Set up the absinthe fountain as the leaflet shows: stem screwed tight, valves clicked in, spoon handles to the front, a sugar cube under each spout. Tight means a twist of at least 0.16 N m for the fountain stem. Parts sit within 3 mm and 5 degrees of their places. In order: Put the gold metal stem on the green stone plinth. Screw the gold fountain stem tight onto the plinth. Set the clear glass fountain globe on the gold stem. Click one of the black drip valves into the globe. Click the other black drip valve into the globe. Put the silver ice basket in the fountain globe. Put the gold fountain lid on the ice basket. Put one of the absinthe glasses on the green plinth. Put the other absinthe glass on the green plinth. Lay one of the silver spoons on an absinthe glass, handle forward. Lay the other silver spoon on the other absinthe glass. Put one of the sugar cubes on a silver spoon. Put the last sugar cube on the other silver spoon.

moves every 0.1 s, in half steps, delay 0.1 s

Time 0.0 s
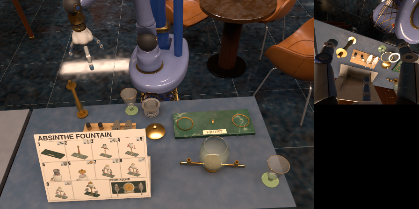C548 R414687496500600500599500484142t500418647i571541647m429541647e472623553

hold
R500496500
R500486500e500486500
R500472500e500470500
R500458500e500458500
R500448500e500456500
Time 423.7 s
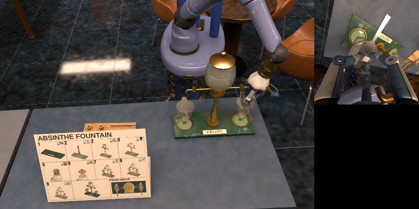C548 R592722455471596499404471498017t500484646i514508646m485508646e570613508

R500502500
Rm503498499
hold
hold
hold
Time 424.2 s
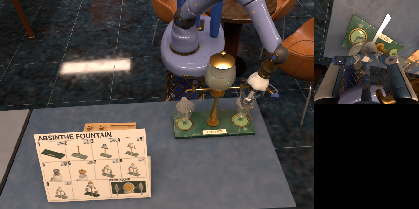C548 R592723455471596499404471498017t500484646i513508646m485508646e571613508

R503500501
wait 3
Ri498499499m503499499
Rt500501500i499500500m501500500
Rt500499500i501500500m499500500
R500498500t500498500i501501500m499501500
Rt500498500i502501500m498501500
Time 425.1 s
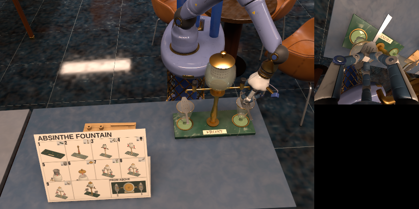C548 R592723455471596499404471498019t500483646i514508647m484508646e571613508

Rt500497500i502501500m498501500
Rt500497500i504502500m497502500
Rt500497500
Ri503502500
hold
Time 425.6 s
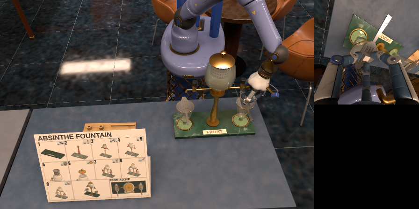C548 R592723455471596499404471498027t500478646i518511646m481511646e571613508

hold
R498498501
hold
hold
R499498498
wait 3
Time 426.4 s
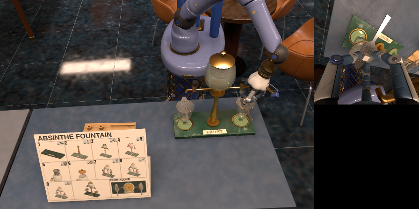C548 R592722455471596499404471498028t500478646i519511646m481511646e570613508

R503492501
R505484503
R511480503
R522480501
R537482503
R549486503
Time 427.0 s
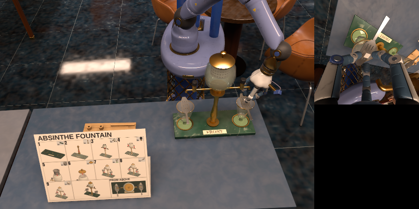C548 R595718456471596499404471498028t500478646i519511646m481511646e571613509

R558488502
R559490493
R544486466
R523482437
R506478418
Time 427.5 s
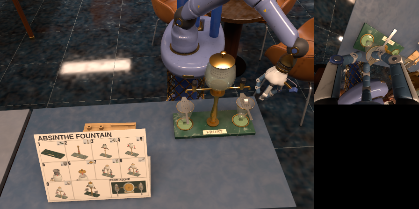C548 R609715451471596499404471498028t500478646i519511646m481511646e577621505

R497476415
R480474422499500496500
R464472430499500492500
R445468436500500487500
R432468442499498485500
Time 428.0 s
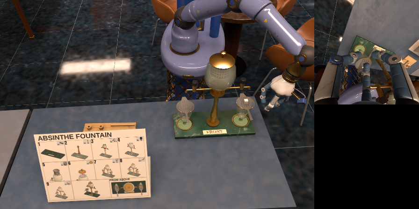C548 R606709433473596499404473498028t500478646i519511646m481511646e575627496

R428468448499498485500
R427468451501500485500
R426472449501500485500
R423476454499502485500
R420484470498510488500
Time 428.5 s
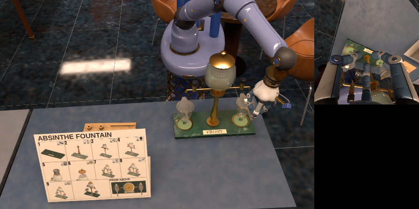C548 R585700417488599500401488497028t500478646i519511646m481511646e558622489

R415492486497518492500
R410496494496522495500
R408496497496522495500
R407496499496522495500
R407496499497524497500
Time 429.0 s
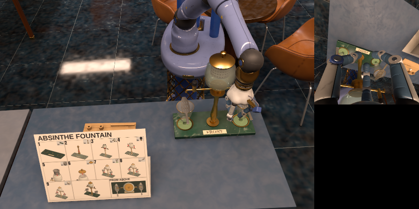C548 R562698413495600498401495514028t500478646i519511646m481511646e546614492

R404496496497524497500
R403498494496522495500
R404500496496522495500
R406502502497522497500
R411510511501520496500
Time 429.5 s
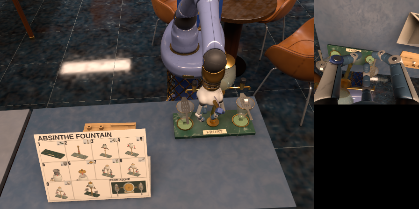C548 R537698412499600496406500535028t500478646i519511646m481511646e536610493

R412518521503520495500
R415524528502518493500
R416526532502516493500e456494506
R416526532504516494500e454500503
R417526530504518494500
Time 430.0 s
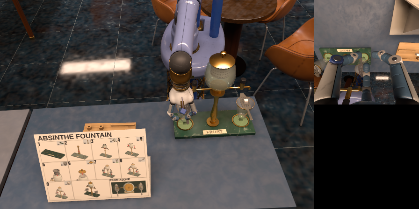C548 R516703418503600497413505549028t500478646i519511646m481511646e527609494

R418526527504518494500
R414528527504516494500
R416530526504516494500
R420532525503514495500
R420534525503512495500
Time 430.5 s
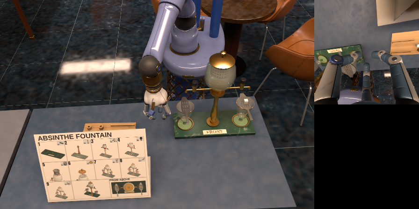C548 R492711426509600500423507563028t500478646i519511646m481511646e514612493

R418538525503512495500
R417540523503512497500
R420538520501510497500
R420538520501510497500
R418540519501510497500
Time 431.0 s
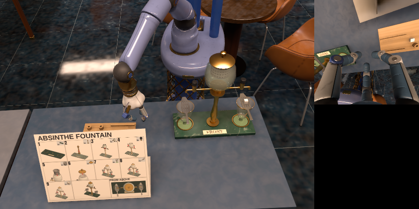C548 R470721432513599501430509571028t500478646i519511646m481511646e501620489

R417542517501510497500
R419544516501510496500
R422542520501512496500
R418542521501512497500
R418542521501510497500
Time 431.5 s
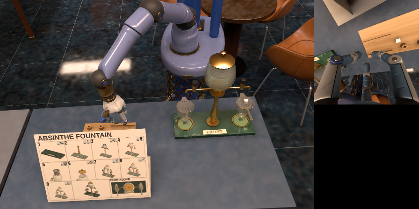C548 R448732437518598501438510578028t500478646i519511646m481511646e486633487

R420542518501510497500
R425538516501510497500
R437534515501508497500
R457536510500506500500
R473542507
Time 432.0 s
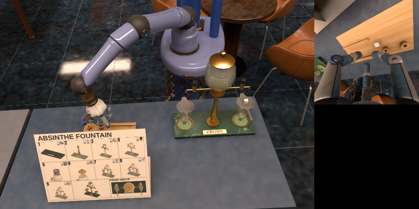C548 R429743442521598502445510583028t500478646i519511646m481511646e474651488

R486542503
R494538502500500500500
R497530503
R497520503
R499512503
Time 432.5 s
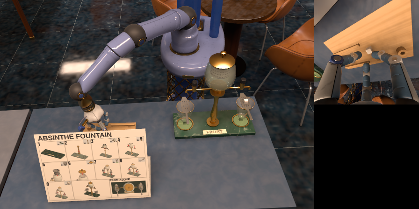C548 R426752442521598502446510583028t500478646i519511646m481511646e471658488

R500504500
hold
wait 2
R500502500
R500504500
R500506500
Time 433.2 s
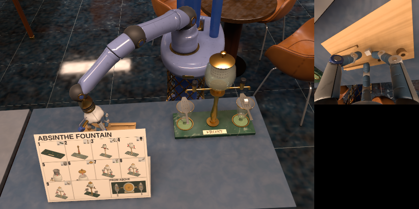C548 R426754443521598502446510583028t500478646i519511646m481511646e471659488

R501508497500502500500
R501510497
R499510498
R500510500
R500510500
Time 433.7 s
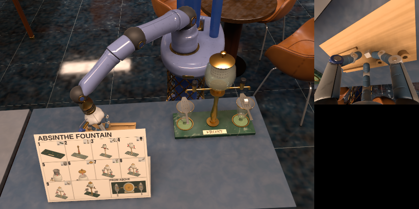C548 R426756442521598502446510584028t500478646i519511646m481511646e471661488

R499510498500502500500
R499510498
R501508497
R501506497
hold
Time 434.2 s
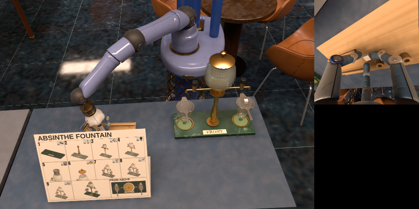C548 R427759442521598502447510584028t500478646i519511646m481511646e471663487

hold
hold
R501500502
R499500503t500502500i498499500m502499500
Rt500504500i496498500m504498500
hold
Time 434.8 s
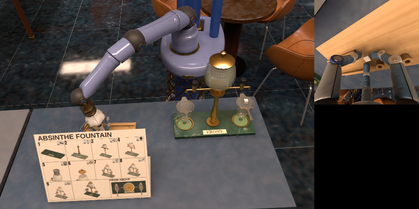C548 R426759442521598501447510584025t500480646i518511647m482510646e470663488

Rt500504500i496498500m504498500
Rt500504500i496497500m504498500
Rt500504500i496497500m504498500
Rt500501500i498499499m503498499
Rt500502498i497498497m504498497
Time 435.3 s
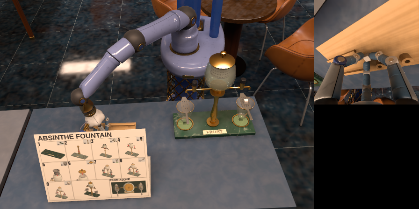C548 R426759442521598501447510584017t500484647i514508647m485509647e470663488

hold
Ri497499498m503498498
Rt500502499
R500500500
hold
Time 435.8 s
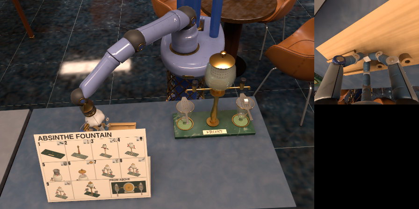C548 R426759442521598502447510584017t500483646i514508646m486508646e470663488

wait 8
R500496500
R500494500
R500492500
R500490500
R500488500
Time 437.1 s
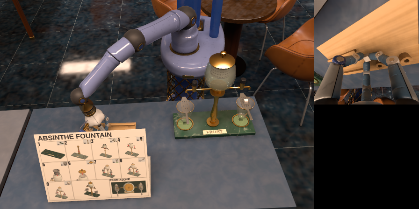C548 R426758442521598501447510584017t500483646i514508646m486508646e471662488

R500490500i498499500m502497499
R500490500
R501492502
R501494502
R500498500
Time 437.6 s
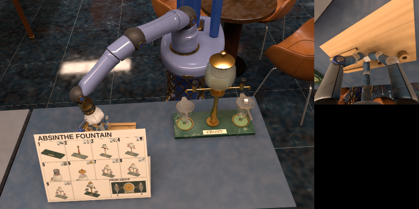C548 R426756442521598501447510584017t500483646i514508646m485508646e471660488

hold
hold
hold
R502490499
R503480501
R504470501
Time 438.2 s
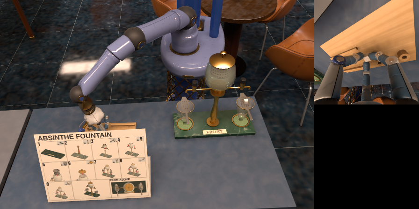C548 R426754442521598501447510584017t500483646i514508646m485508646e471659488

R506460500
R513454502
R522450501
R540452501499500498500
R560454503501500496500
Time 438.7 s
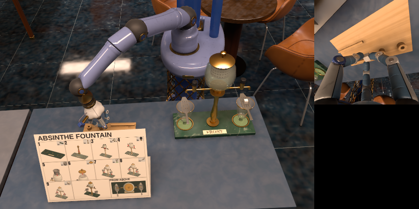C548 R430743442521598501447510584017t500483646i514508646m485508646e476646488

R571456506501500496500
R578460506501500496500
R580464505501500496500
R577466504501500496500
R579464503501500496500m504498498
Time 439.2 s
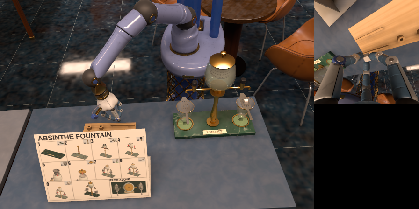C548 R450733443524597500448512584017t500483646i514508646m485508646e488628490

R580464505503498495500
R580466505503498495500
R577468504501500496500
R580466505500500494500
R578466508
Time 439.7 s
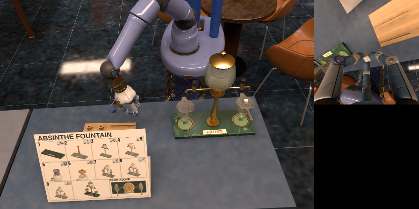C548 R471724445527596501448514584017t500483646i514508646m486508646e500615495

R579472509501500496500
R580480513
R582488517
R582492519
R580494520
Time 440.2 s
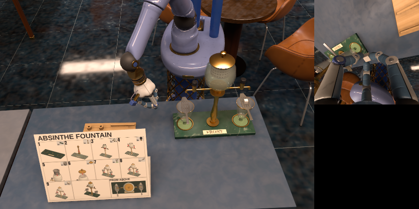C548 R493718448529596500448515584017t500483646i514508646m486508646e511606501

R580496518
R574502513
R564506508e516490509
R554508505i498498499m503497499
R544508504
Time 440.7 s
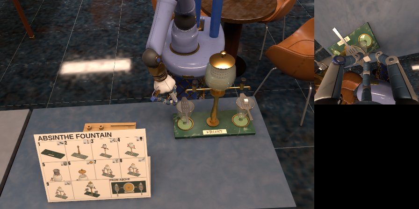C548 R512718452529596501448515584017t500483646i514508646m486508646e517602506

R535506503
R526504502
R513502502
hold
hold
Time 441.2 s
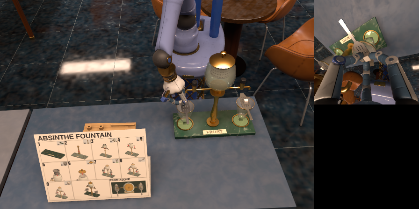C548 R519720452529596501448515584017t500483646i514508646m486508646e519601506

hold
R500500500
R502500499
R504502499
R506502500
R508502499
R510502499
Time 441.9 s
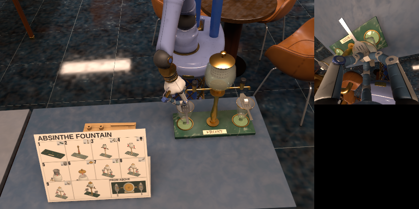C548 R520720452529596501448515584017t500483646i514508646m486508646e520601505

R513502500
R511504501
R511504501
R510504499
R508504499
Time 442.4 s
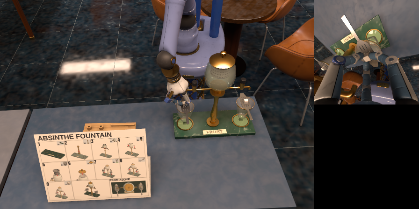C548 R523721452529596501448515584017t500483646i514508646m486508646e521602505

R504506501
R503506501
R500504500
hold
hold
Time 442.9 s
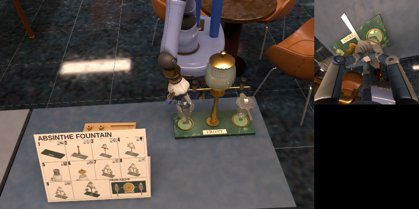C548 R524723452529596501448515584017t500483646i514508646m486508646e521602504

R500500500
hold
hold
hold
R499500503i497499498m502497498
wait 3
Rt500502500i499499500m502498499
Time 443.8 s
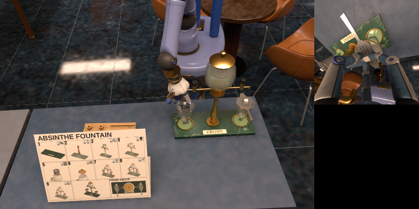C548 R524723452529596501448515584017t500483646i514508646m485507646e521602504

Rt500501500i499500500m501499500
R499498498t500499500i501500500m499500500
Ri501501500m499501500
R500498500t500498500i502501500m498501500
Rt500497500i503501500m498501500
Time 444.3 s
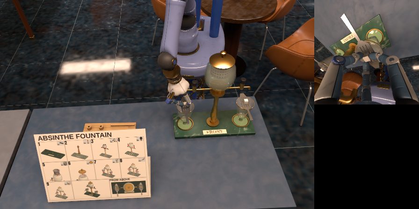C548 R524722452529596501448515584020t500482646i515508646m484508646e521602504

R500498500i503502500m497502500
Rt500498500i503502500
Rm498502500
Rt500499500
Ri501501500
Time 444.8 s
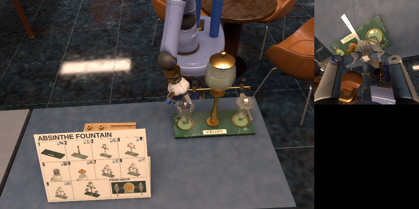C548 R524722452529596501448515584028t500478646i519511646m481511646e521602505

hold
R500502500
hold
R500502500
Rt500502500i499499500m502499500
Rt500504500i497498500m504498500
Rt500504500
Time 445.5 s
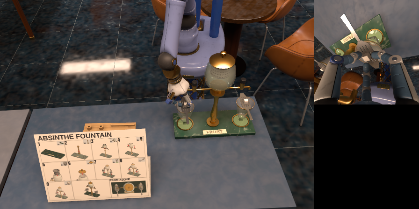C548 R524723452529596501448515584025t500480646i518511646m482510646e521602504

Rt500504500i497498500m504498500
Rt500504500i497498500m504498500
Ri497498500
Rt500501500i499500500m501499500
Rt500501499i500500499m502499498
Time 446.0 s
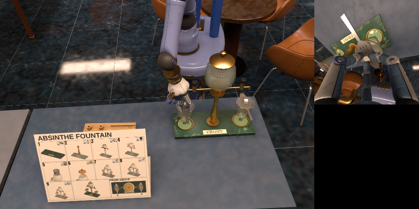C548 R524723452529596501448515584017t500484647i514508646m485508647e521602504

Rt500503499i499499499m503498498
Rm503498499
hold
R500502500
hold
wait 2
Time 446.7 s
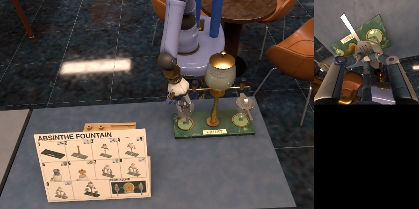C548 R524723452529596501448515584016t500485647i513507645m486509647e521602504

hold
hold
hold
hold
hold
R500500500
hold
R500498500
hold
Rm502497499
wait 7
R500500500500504500500
hold
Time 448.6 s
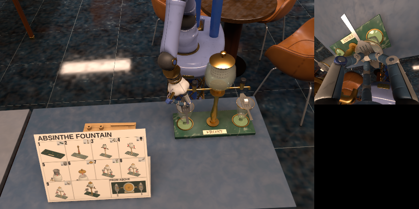C548 R524722452529596501448515584015t500485647i513507645m486509647e521602504

R500500500500504500500
hold
hold
Rt500501499m501497499
Rt500501500m500499500
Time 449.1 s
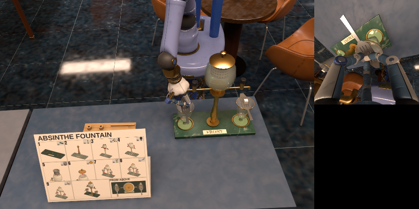C548 R524722452529596500451515586015t500485646i513507645m486508647e521602505

Rt500499500m499500500
Rt500499500i501501500m499501500
Rt500498500i502501500m498501500
Rt500497500i503502500m498502500
Rt500495500i505503501m496503500
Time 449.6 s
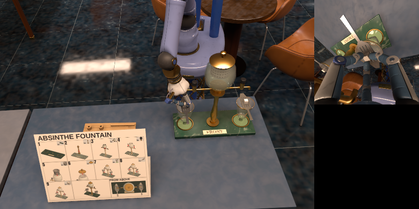C548 R524722452529596500451515586019t500483647i514508645m485509647e521602505

Rt500495500m496502500
Rt500497500
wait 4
R500498500
Ri501501501
hold
hold
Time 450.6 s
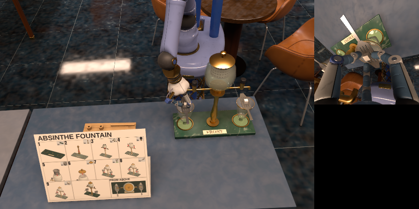C548 R524722452529596500451515586029t500478647i520511647m480512647e521602505

R498500501
R494498500
R492498501
R491500499
R494500500
R496500501
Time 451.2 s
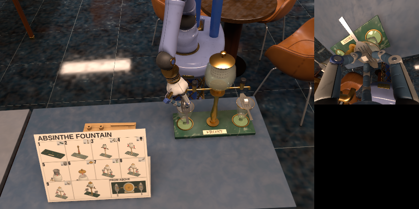C548 R522722452529596500451515586029t500478647i520511647m480512647e520602505

R499500503
R499502503
hold
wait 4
R498502501
R499502503
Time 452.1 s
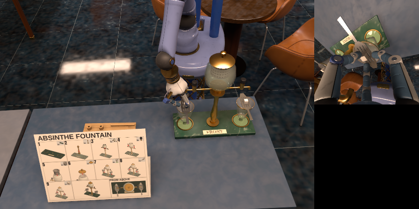C548 R522723452529596500451515586029t500478647i520511647m480512647e520602505

hold
R501500502
R501500502
hold
R501498502
hold
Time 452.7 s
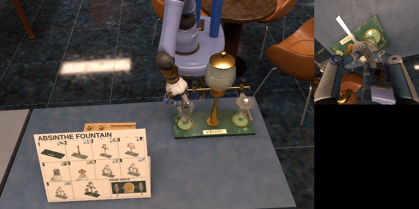C548 R522723453529596500451515586029t500478647i520511647m480512647e520602505

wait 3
R501500502
hold
R499500503
hold
hold
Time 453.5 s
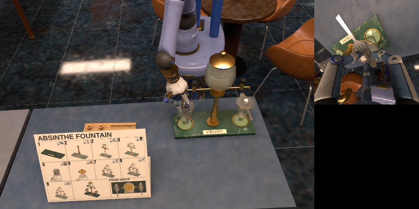C548 R522723453529596500451515586029t500478647i520511647m480512647e520602505

hold
R499498498
R499498496
R498494494
R496488495
R491484497
